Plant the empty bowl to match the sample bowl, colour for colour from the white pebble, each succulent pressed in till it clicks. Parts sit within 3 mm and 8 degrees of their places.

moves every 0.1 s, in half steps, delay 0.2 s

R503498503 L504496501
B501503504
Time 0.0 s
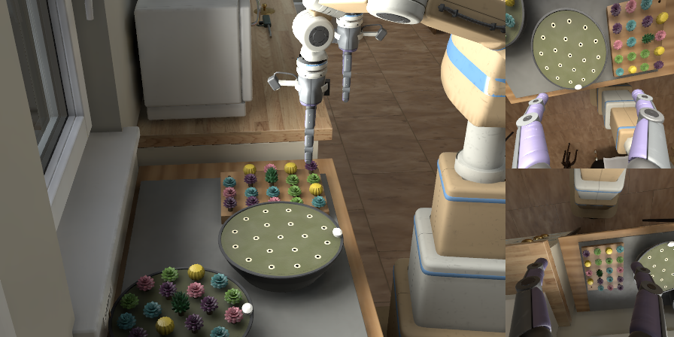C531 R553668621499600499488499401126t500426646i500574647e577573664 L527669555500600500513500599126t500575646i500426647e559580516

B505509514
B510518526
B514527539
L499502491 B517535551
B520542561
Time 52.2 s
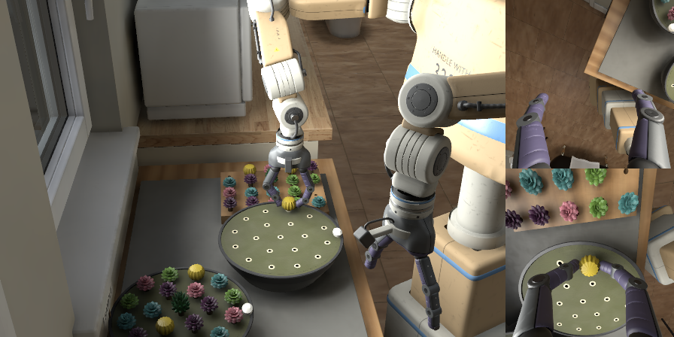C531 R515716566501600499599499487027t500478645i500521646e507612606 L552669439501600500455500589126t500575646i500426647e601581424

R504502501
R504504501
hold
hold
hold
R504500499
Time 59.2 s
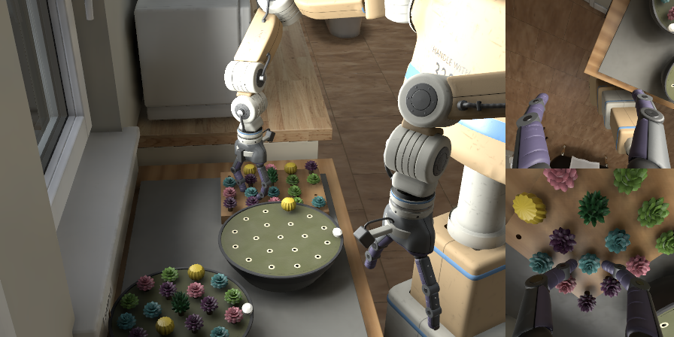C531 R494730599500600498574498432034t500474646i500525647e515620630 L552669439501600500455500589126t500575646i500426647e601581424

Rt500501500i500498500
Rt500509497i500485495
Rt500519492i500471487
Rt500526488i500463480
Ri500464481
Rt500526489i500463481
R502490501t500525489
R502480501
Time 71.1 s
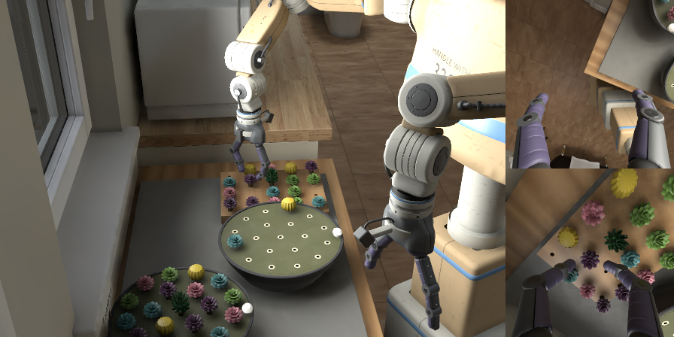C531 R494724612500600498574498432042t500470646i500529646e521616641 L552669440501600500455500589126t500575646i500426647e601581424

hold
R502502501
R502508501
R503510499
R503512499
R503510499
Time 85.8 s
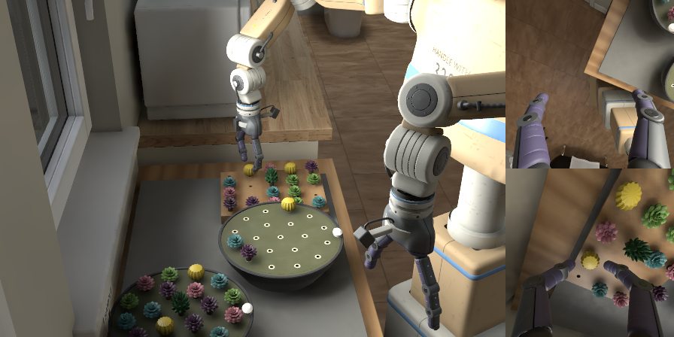C531 R494725625499600498546499411043t500470646i500530646e526616647 L552669440501600500455500589126t500575646i500426647e601581424

R502512501
R502510501
R504508499
hold
R503498499
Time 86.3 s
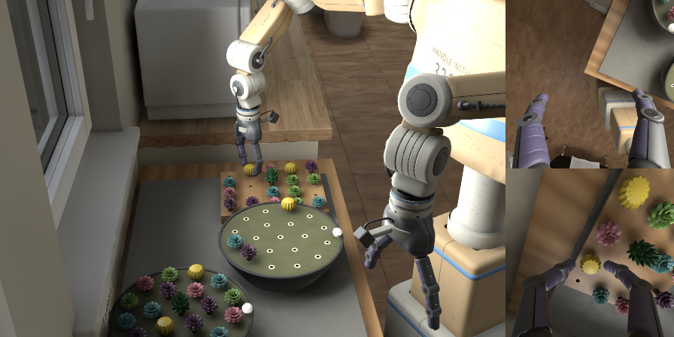C531 R494729625499600498546499411043t500470646i500530646e525618646 L552669440501600500455500589126t500575646i500426647e601581424

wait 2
Rt500505500i500496500
hold
Rt500505500i500496500
Rt500505500i500496500
Rt500504500i500496500
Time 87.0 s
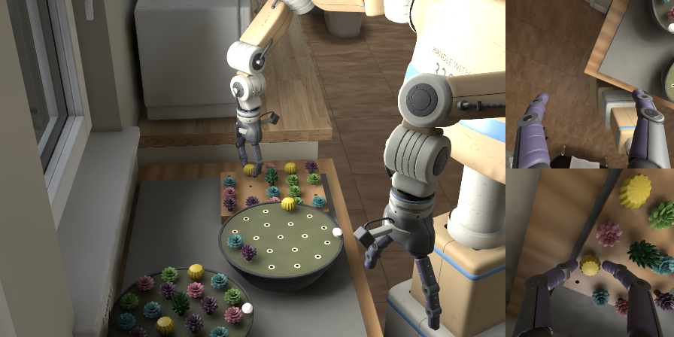C531 R494729625499600498546499411034t500475646i500526646e525618645 L552669439501600500455500589126t500575646i500426647e601581424

Rt500505500i500496500
Rt500504498i500493498
Rt500514495i500479493
Rt500522490i500466484
Rt500524489i500464482
Rt500525489i500464482
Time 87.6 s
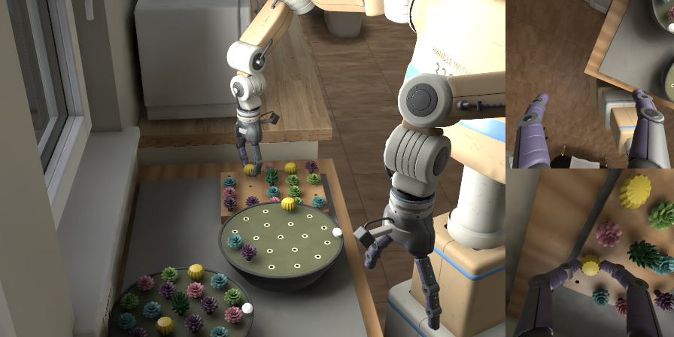C531 R494729625499600498546499411028t500478645i500523646e525618646 L552669440501600500455500589126t500575646i500426647e601581424

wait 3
R503486499
R503472499
R503458499
R503446499
R501430496
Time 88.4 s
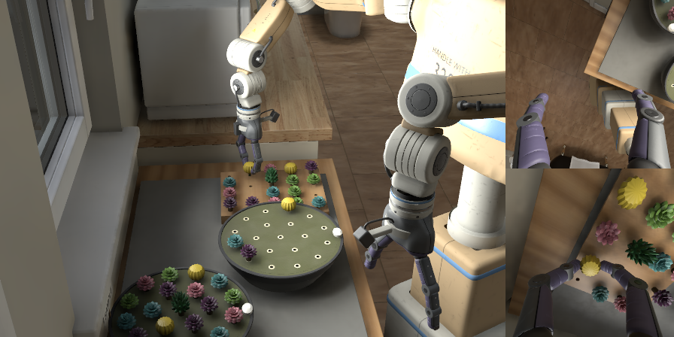C531 R494724625499600498546499411027t500479645i500522646e526616648 L552669439501600500455500589126t500575646i500426647e601581424

R502422492500502500500
R505418477
R507420458501502498500
R510440436501504498500
R512460416501504498500
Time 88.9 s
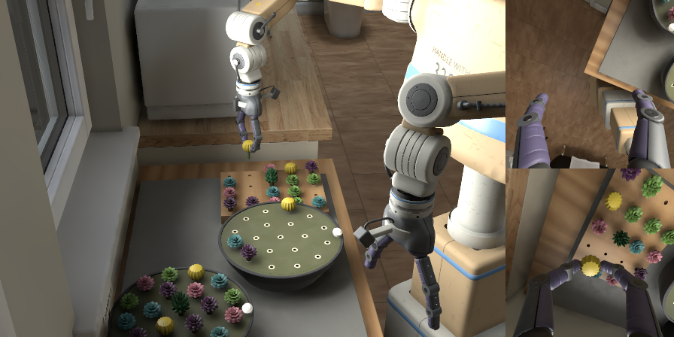C531 R494706622498600498545499411027t500479645i500522646e530610652 L552669440501600500455500589126t500575646i500426647e601581424

R514480406501504498500e449486444 Le497500503
R512492405501504498500
R512496405500504500500
R516498404498504499500
R517496402498504499500
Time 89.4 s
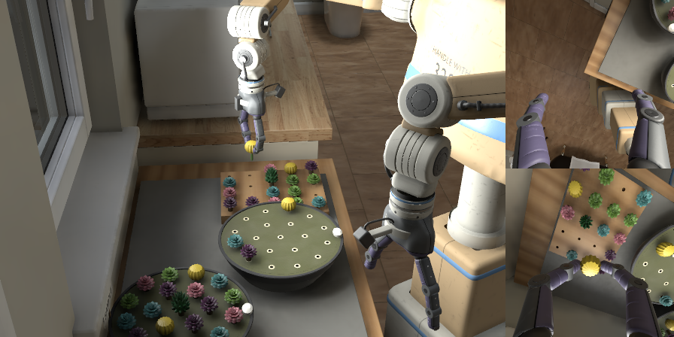C531 R496699598498600499542499409027t500479645i500522646e518608638 L552669439501600500455500589126t500575646i500426647e601581424

R514496404500504500500
R513496408500504500500
R514496406498506499500e474496412 Le495504503
R514496406e480482407
R512496403498504499500e485486403
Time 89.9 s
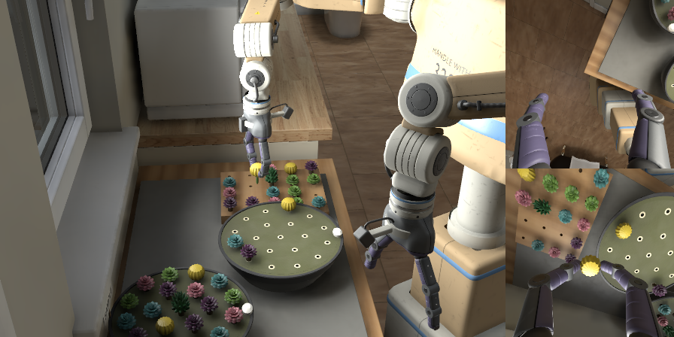C531 R499699572499600499538499407027t500479645i500522646e509608616 L552669439501600500455500589126t500575646i500426647e601581424

R512496405500506500500
R514496406
R513496408497504501500
R514498406497504501500
R516500406e522492400 Le495502503
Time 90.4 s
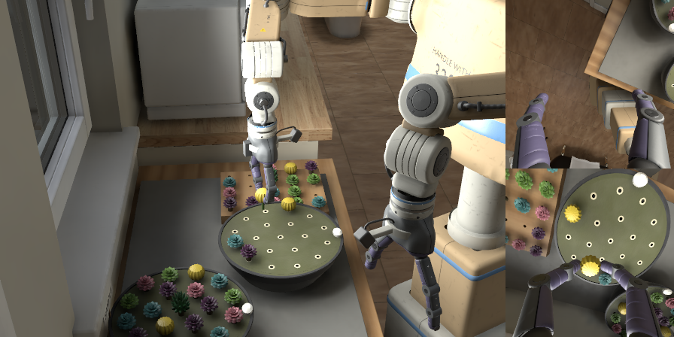C531 R502699545499600499534499406027t500479645i500522646e507607590 L552669439501600500455500589126t500575646i500426647e601581424

R513498408499502502500e528490400
R511498415499504502500e533502410
R509506432
R505522458
R504534482
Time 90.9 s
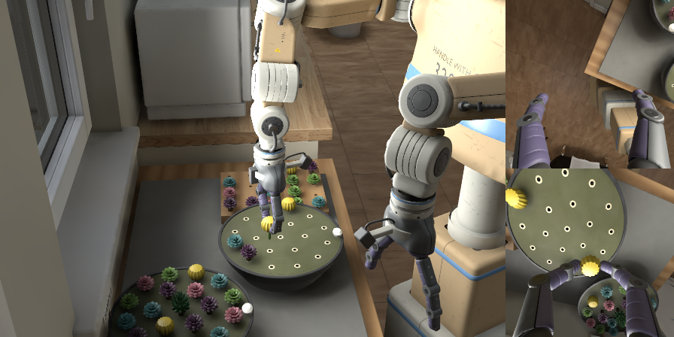C531 R505700520499600499531499405027t500479645i500522646e515607565 L552669439501600500455500589126t500575646i500426647e601580424

R501528498
R501520503
hold
hold
hold
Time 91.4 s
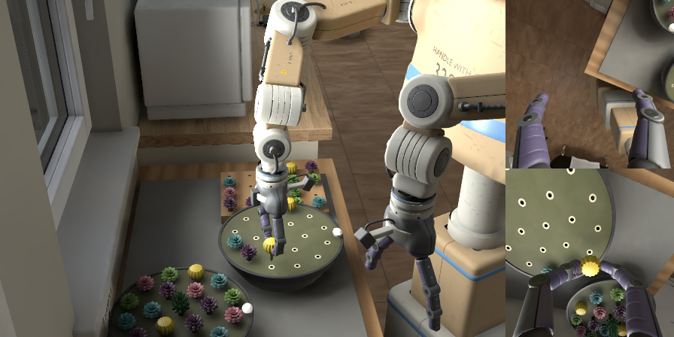C531 R506707516499600499531499405027t500479645i500522646e517612562 L552669439501600500455500589126t500575646i500426647e601580424

R501498503
hold
R501500504
R501502504
R501504504
R503508503
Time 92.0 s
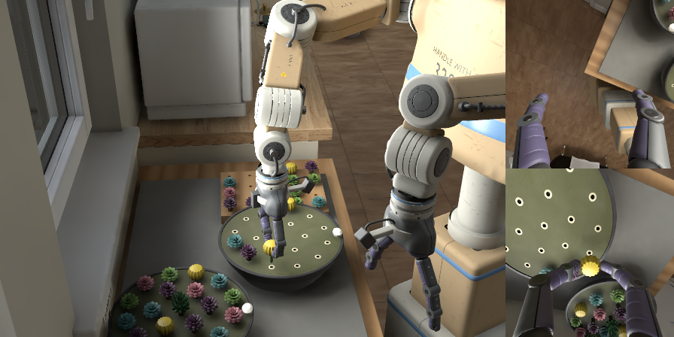C531 R505708516498600498531499405027t500479645i500522646e517613562 L552669439501600500455500589126t500575646i500426647e601580424

R503510503
R503512505
R503512505
R501508503
R501502503
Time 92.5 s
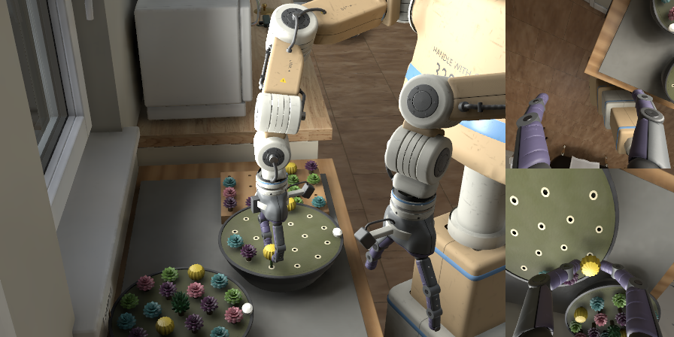C531 R506711516499600498531499405027t500479645i500522646e518615561 L552669439501600500455500589126t500575646i500426647e601580424

R503500503
hold
hold
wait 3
R502498507
hold
